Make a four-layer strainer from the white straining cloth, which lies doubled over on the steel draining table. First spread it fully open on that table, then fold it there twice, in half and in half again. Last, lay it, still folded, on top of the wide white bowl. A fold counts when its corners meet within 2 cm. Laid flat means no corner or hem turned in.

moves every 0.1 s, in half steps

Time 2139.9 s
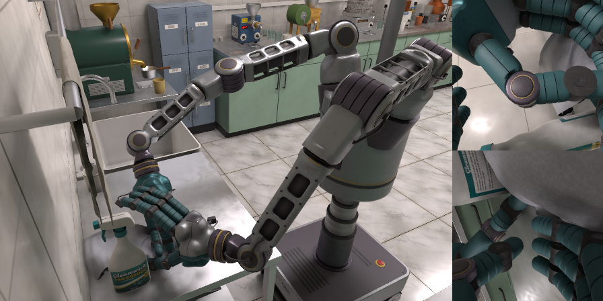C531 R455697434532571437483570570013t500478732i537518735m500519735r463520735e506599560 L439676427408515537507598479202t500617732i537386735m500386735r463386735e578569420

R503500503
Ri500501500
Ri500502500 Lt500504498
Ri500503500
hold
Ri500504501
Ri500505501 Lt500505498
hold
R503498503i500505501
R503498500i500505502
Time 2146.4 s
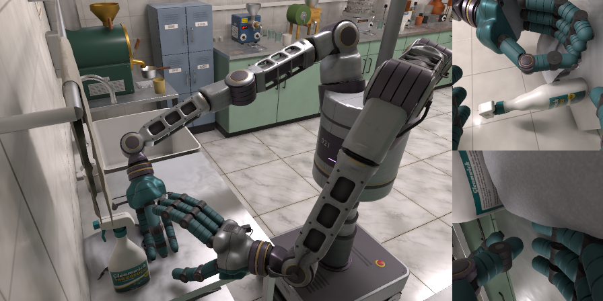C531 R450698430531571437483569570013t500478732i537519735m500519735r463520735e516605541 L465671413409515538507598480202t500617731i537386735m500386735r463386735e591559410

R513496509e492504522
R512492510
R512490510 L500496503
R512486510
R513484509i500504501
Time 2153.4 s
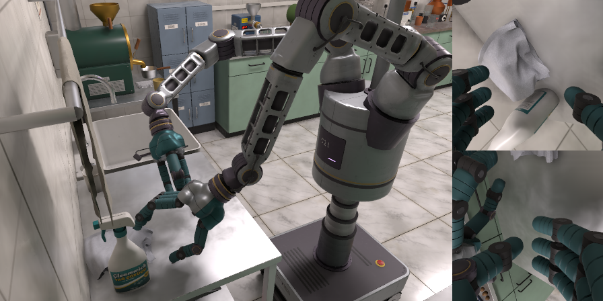C531 R463678473532571437483570570013t500478732i537520735m500519735r463520735e499583614 L450687432424564487564567462118t500575732i537428735m500428735r463429735e561528455

L473496506497490500500
L464496511496486499500
R502498501 L468500507494486498500
L467496508494486498500
L469496505494486498500
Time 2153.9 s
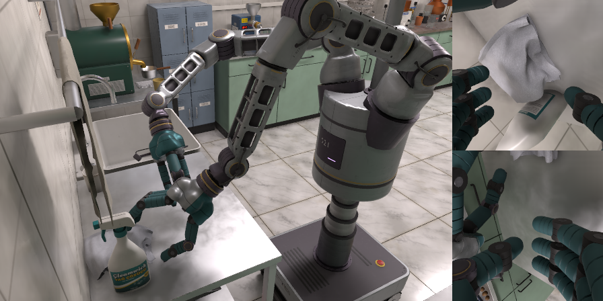C531 R463678473532571437483570570013t500478732i537520735m500519735r463520735e499583614 L442687433427565478568565467118t500575732i537428735m500428735r463429735e554530469

L468496507496484499500
L469498508494484498500
L468496507493484499500
L464494505493482499500
Rt500494502 L470496498
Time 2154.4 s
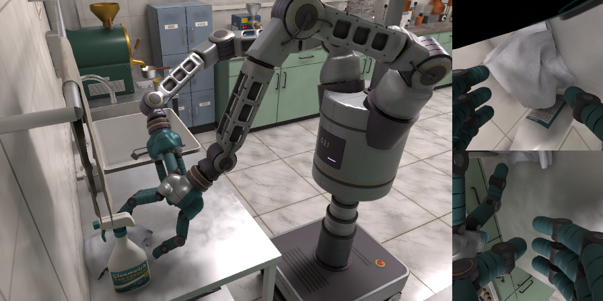C531 R459678474531570436485570570007t500484730i537520735m500519735r463520735e499583614 L435687435428564472569565470118t500575732i537428735m500428735r463429735e550533479

Rt500491503 L479498497494482495500
Rt500490503
hold
R532502493t500490504 L468508512
L461510514
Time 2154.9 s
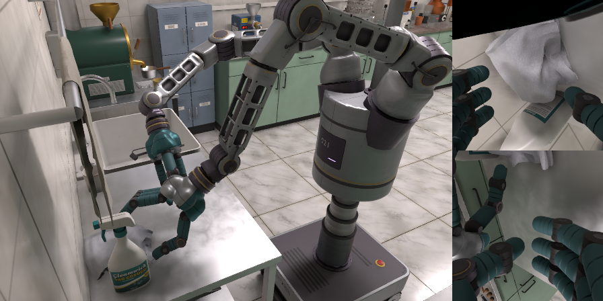C531 R459678473532570436487570570011t500480731i537520735m500519735r463520735e499583613 L436686433426561471567570475118t500575732i537428735m500428735r463429735e551533475

Rt500491504 L454512513
L450514515
R536498495t500494502 L445516521
L448522548
L472542563
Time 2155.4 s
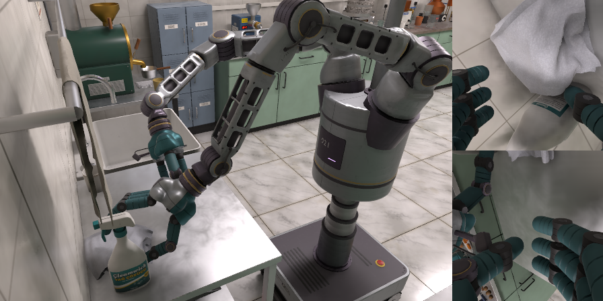C531 R462679474533570436486570569012t500479732i537520735m500519735r463520735e499584615 L429684426427561470568569476118t500575732i537428735m500428735r463429734e550536474

L487530552
L500518527
L504506501
Rt500503499 L501500490
Rt500506498 L496500489
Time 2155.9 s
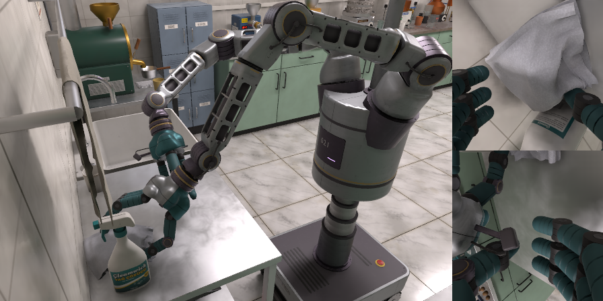C531 R463678473532570436484570569019t500472734i537520735m500519735r463520735e499583614 L426688432432565466573563473118t500575732i537428735m500428735r463429734e546540489

L494498492
L494494492
Rt500502499 L498496493
L501496496
hold
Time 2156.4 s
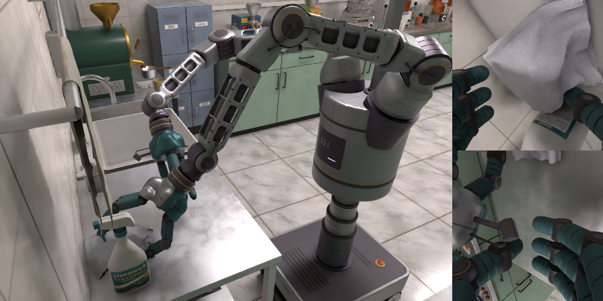C531 R463678473532571437483570570013t500478732i537520735m500519735r463520735e499582614 L424688430432565465573563474118t500575732i537428735m500428735r463429734e545542490

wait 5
L504496498
hold
hold
hold
R516502519t500495500i500505500m500506500r500505500
R528508538t500489500i500510500m500511500r500511500
R529508552t500484500i500516500m500516500r500516500e509510550
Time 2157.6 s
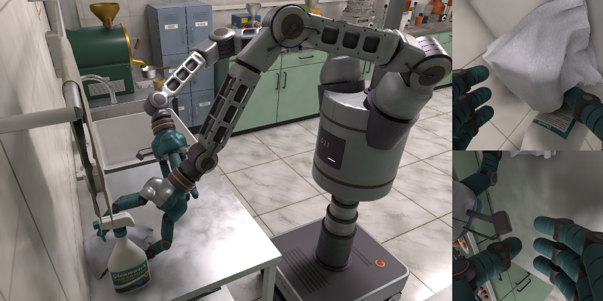C531 R465680476532571437483570570022t500474732i537524735m500524735r463524735e500582618 L424688430432565465573563474118t500575732i537428735m500428735r463429734e545542490

R523504549t500482500i500518500m500518500r500518500
R509502548t500485500i500514500m500514500r500514500
R497498543498500499500t500499500i500499500m500499500r500499500
R488496545500504500500t500499500i500500499m500501500r500501500
R485492545500508500500t500495500i500505500m500505500r500505500
